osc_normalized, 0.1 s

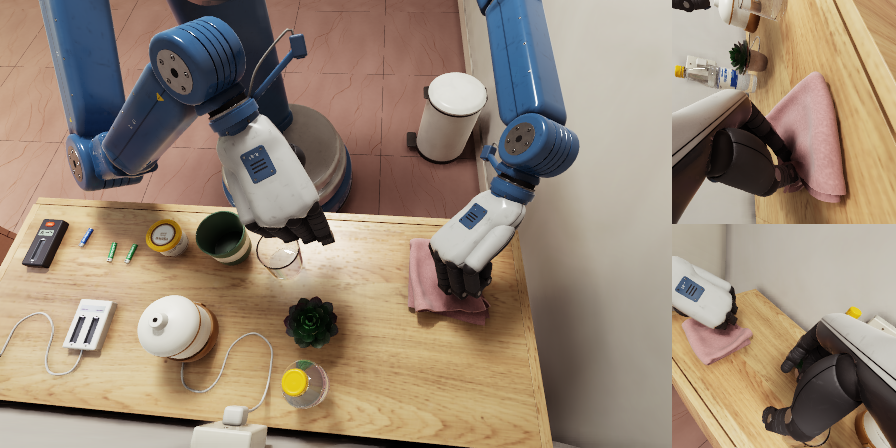R 681 -259 167, 8 25 -97, 94 -35 -1, 38, tips 21 26 176, 22 107 178, 9 62 106, -14 57 94, -30 56 85. L 923 -111 30, 54 -15 -83, 34 94 5, 0, tips 21 -52 178, 23 -79 179, 9 -61 105, -14 -57 94, -30 -56 85. Camera 916 -390 671, -36 25 -90, 65 76 -4

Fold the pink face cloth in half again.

[0.000, 0.000, 0.000, 0.000, 0.000, 0.000, 0.44, 0.000, 0.000, 0.000, 0.000, 0.000, 0.000, 0.000, 0.000, 0.000, 0.000, 0.000, 0.000, 0.000, 0.000, 0.000, -0.001, -0.002, 0.004, 0.000, 0.000, 0.000, 0.99, 0.002, -0.011, -0.001, 0.006, 0.013, -0.004, 0.000, 0.000, 0.000, 0.000, 0.000, 0.000, 0.000, 0.000, 0.000]
